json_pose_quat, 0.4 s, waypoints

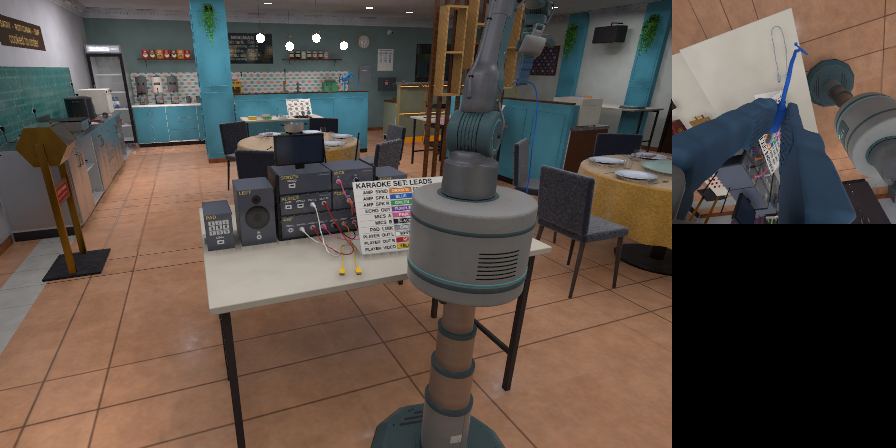R 392 -376 1464, 5 4 -100, -91 42 -3, 10. Base. Camera -1010 593 1511, 92 -18 -36, -19 -98 -1
{"arm": {"position": [0.392, -0.376, 1.464], "rotation": [0.032, -0.538, 0.843, 0.001], "gripper": 0.010}, "base": [0.000, 0.000, 0.000]}

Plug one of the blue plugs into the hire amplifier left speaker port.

{"arm": {"gripper": 0.000}}
